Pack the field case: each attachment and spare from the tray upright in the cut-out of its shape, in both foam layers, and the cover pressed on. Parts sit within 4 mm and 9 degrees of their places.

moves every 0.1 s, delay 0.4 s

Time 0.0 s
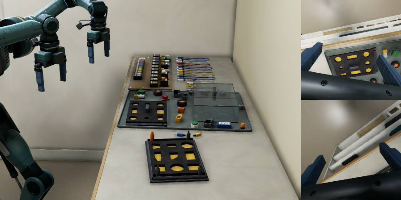C522 R415633606500600500545500589110e355588562 L446635698500600500544500590110e407576761

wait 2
L501499502500499500500
L503498506500498499500
L506497510500497499500
L508497514499495498500e493500507
L510496517499494498500e491499509
L510494520499493498500e490500510
L511494524499492498500e490502512
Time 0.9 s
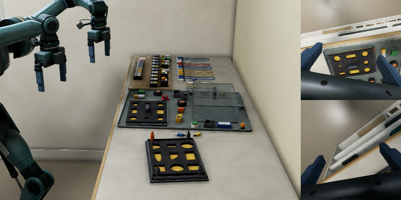C522 R415633606500600500545500589110e355588562 L447634700500600500542500591110e406577762

L512495528499491498500e488504514
L512495531498490498500e487506515
L512496534498489498500e486508517
L511498536497489498500e486509517
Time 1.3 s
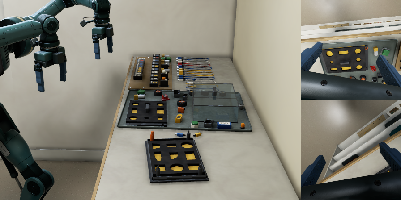C522 R415633606500600500545500589110e355588562 L451632707503600499533500594110e403577766

L510500537497488498500e486512517
L509503537497488499500e487515516
L508506537496488500500e488517515
L506509535495489500500e488518515
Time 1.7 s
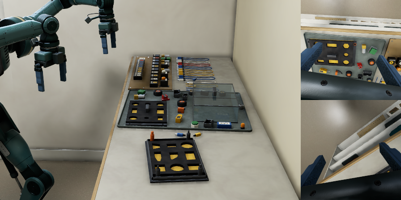C522 R415633606500600500545500589110e355588562 L455631719506600496521502598110e397580772

L505512533495489501500e490521514
L505516530495490502500e494522511
L504520526495491503500e496524509
L504522521495492503500e499525507
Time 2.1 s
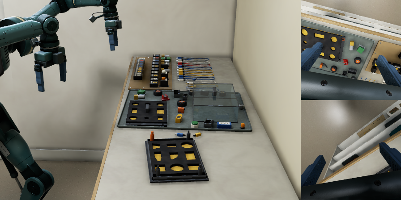C522 R415633606500600500545500589110e355588562 L459632737509599491501509600110e392586780

L505524516495494503500e501525505
L505526510496495504500e505526502
L506526505496496504500e508525500
L507525500497498504500e510523498
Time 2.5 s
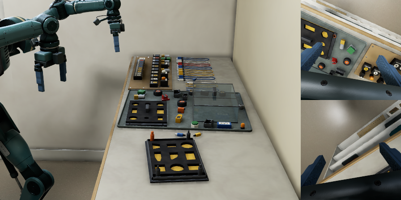C522 R415633606500600500545500589110e355588562 L461640748507598484487517598110e388596785

L508523495498499504500e513521494
L509521491498500504500e515520492
L510518488499501503500e517518491
Re499499500 L511515487500502502500e517511489
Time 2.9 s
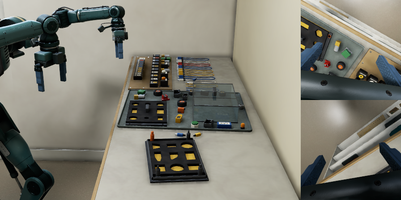C522 R415633606500600500545500589110e354588562 L463650752503597477480523595110e390607786

L512511485502503502500e518507488
L514507484503503502500e520504486
L514505484503503501500e519501486
L513502487504503500500e517498487
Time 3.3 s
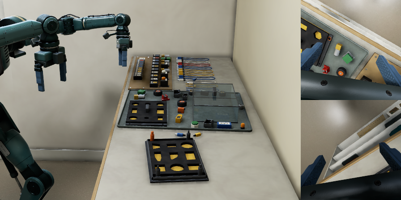C522 R415633606500600500545500589110e355587562 L467659748498597475479524595110e396615783

L512498488504504499500e515495488
L512495488505503499500e514493488
L512493490506502499500e514493487
L512492492506502499500e513493488
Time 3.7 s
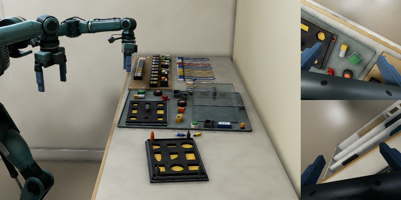C522 R415633606499600500545500589110e354587562 L473662742495598479483519597110e404617777

Re500500500 L511491495505502498500e510491489
L510490496505502498500e508491490
L509490497505502498500e507492491
L507490497504501498500e505490493
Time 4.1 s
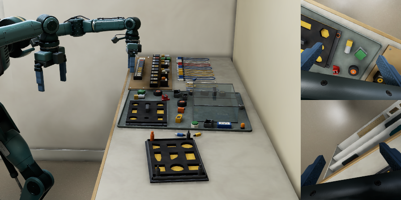C522 R415633606500600500545500589110e354587562 L478659737495599488487512598110e410615771

L506491498504500498500
L505492500503500498500
L504495500502501499500
L502496500
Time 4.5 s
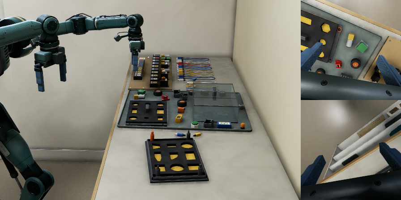C522 R415633606500600500545500589110e354587562 L482655736497600495490505599110e414611767

L501498500501500500500
hold
hold
L501511498500501500460
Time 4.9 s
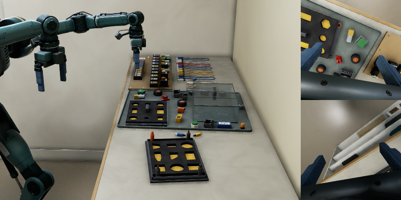C522 R415633606500600500545500589110e354587562 L484652735499600499491501600110e416609765

L501523497501502500460e500502500
L501534497501502500460
L501539499500501499460
L500543500500500500460
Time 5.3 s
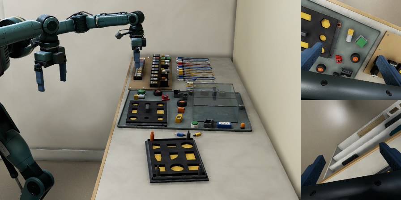C522 R415633606500600500545500589110e354587562 L484652735500600499491500600110e416608764

L500541500500500500460
L500535499500500500460
L500528500500500499467
L500516500
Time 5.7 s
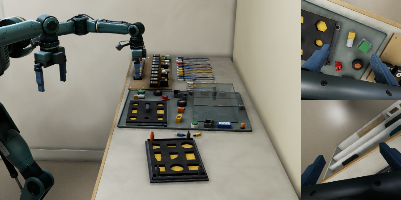C522 R415633606500600500545500589110e354587562 L485667734500600500493500600078e416611765

hold
hold
hold
L500515500
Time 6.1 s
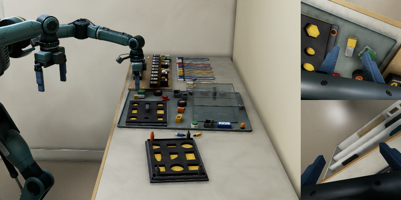C522 R415633606500600500545500589110e354587562 L485681734500600501493499600042e416616764

L500528500
L500527500
L500517500
L500509500
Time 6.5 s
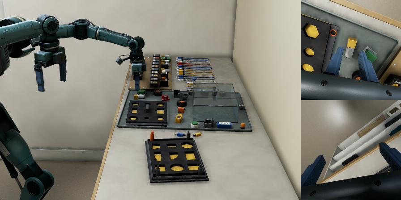C522 R415633606500600500545500589110e354587562 L485681734500600501493499600031e416616764

L500505500
hold
L500501500
hold
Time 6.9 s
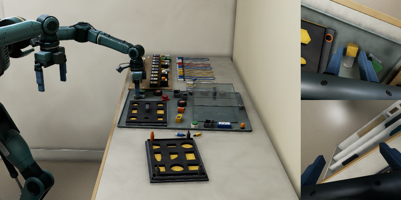C522 R415633606500600500545500589110e354587562 L485691734500600501493499600031e417619763

hold
L500500500499500500469
hold
hold
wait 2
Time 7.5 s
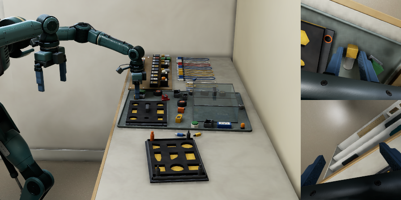C522 R415633606500600500545500589110e354587562 L485693734500600501493499600031e417620763

hold
L500492498500502500500
L500477494500504500500e502490500
L499470484500513500500
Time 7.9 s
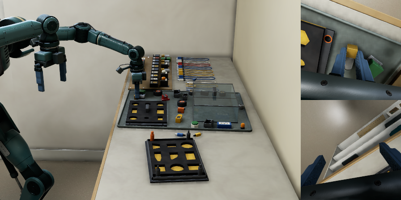C522 R415633606500600500545500589110e354587562 L485693734500600500493500600019e417620763

L499473471500526500500
L498482465501536500500
L498489466501539500500
L498495470500539500500
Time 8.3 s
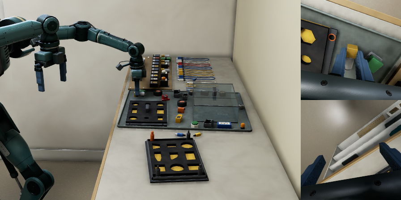C522 R415633606499600500545500589110e354587562 L485687733500600500498500600019e417618763

L499497472500539500500e509497486
L499499472500540500500
L499499471500539499500
L498501470500539500500
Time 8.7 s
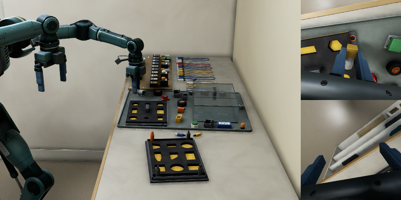C522 R415633606500600500545500589110e354587562 L484680719500600500547500588019e420616759

L499502469500539500500
L499503469500535499500
L499505469499529499500
L498505476499520500500e505499486
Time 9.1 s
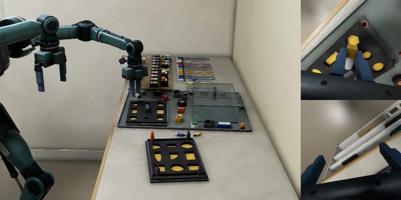C522 R415633606500600500545500589110e354587562 L484679708500600500584500554019e424615753

L499503488500509500500
hold
L500499501500500500500
hold
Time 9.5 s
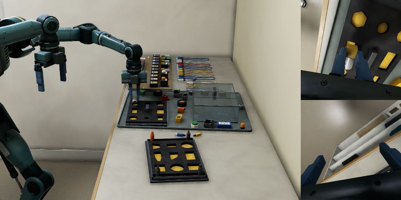C522 R415633606500600500545500589110e354587562 L483681694500600499600500502019e427617745

hold
L500510502
L500519503
L500519503
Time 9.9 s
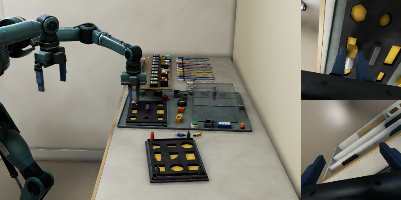C522 R415633606500600500545500589110e354587562 L483681692500600499600500497019e428616743

L500512501
L500509500
L500508500
L500507500
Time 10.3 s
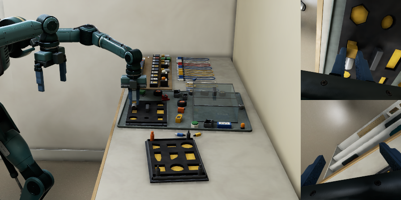C522 R415633606500600500545500589110e354587562 L483686693500600499600500497019e428618743

L500506500
hold
hold
hold
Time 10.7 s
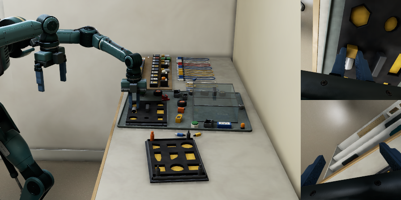C522 R415633606500600500545500589110e354587562 L483690693500600499600500497019e428620743

L500500500500501500523
L500499500
L500498500
L500496500
L501487506
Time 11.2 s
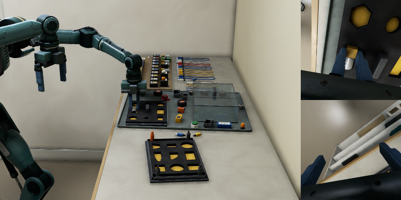C522 R415633606500600500545500589110e354587562 L483691693500600500600500497019e428621742

L502478514500501500500
L504479530500505500500
L506486544501508500500
L507493552501510500500e489494525
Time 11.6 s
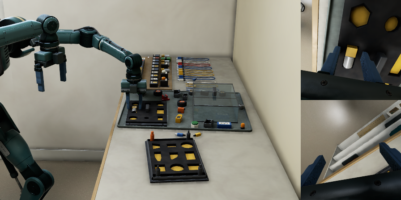C522 R415633606500600500545500589110e354587562 L483691693500600500600500496042e428620743

L507496553500511500500e488494524
L507498554500512500500
L507500553500512500500
L507502553501511500500
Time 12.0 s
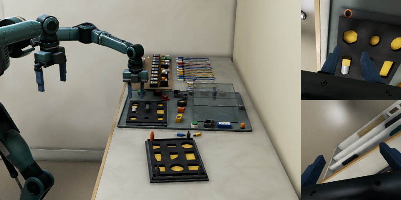C522 R415633606500600500545500589110e354587562 L485682708500600500599500488042e425618750

L506503550501510500500
L505504543501508500500
L505505534500505500500
L503504520
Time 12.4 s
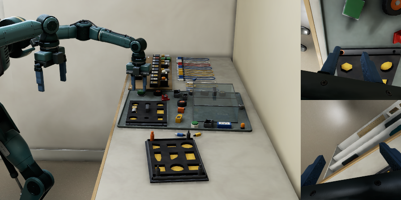C522 R415633606500600500545500589110e354587562 L488682730500600500596500471042e420616760

hold
hold
hold
hold
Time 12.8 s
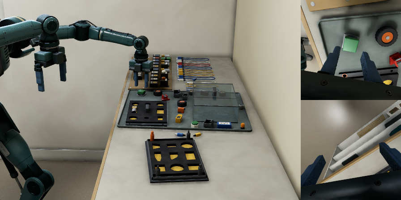C522 R415633606500600500545500589110e354587562 L490684747499600500592500462042e417617763

L500508499
L500516499500499500500
L500520499
L500517500
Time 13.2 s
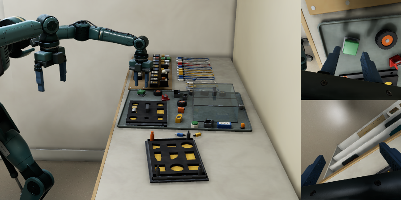C522 R415633606500600500545500589110e354587562 L490684748500600500592500462042e417618763

L499512500
L500506500
hold
L500501500
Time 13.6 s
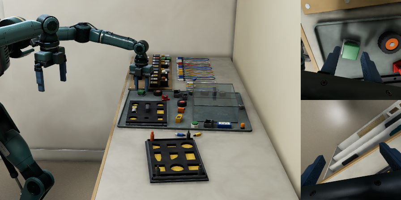C522 R415633606500600500545500589110e354587562 L490689747500600500593500463042e418620762

hold
hold
L500500500501500500460
L500500500501500500460
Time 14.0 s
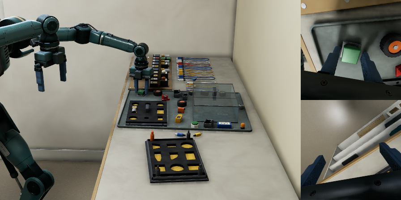C522 R415633606500600500545500589110e354587562 L490692747500600500593500463042e418621762

L500500499500500500464
hold
L500497500
L500485499e499490502
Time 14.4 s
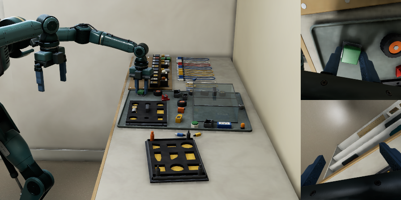C522 R415633606500600500545500589110e354587562 L490693747500600501593501463032e418621762

L500472495500501500500e499487503
L499464484500503500500
L498464474500505500500
L498469462500509500500
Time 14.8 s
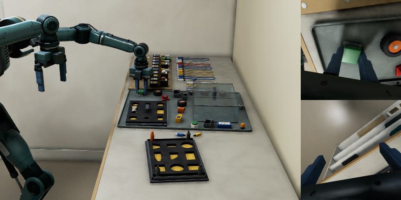C522 R415633606499600500545500589110e354587562 L490692747500600501593501463031e418621762

L498479455500513500500
L498489452500515500500
L497495450500516501500
L497500449499515501500e513497478
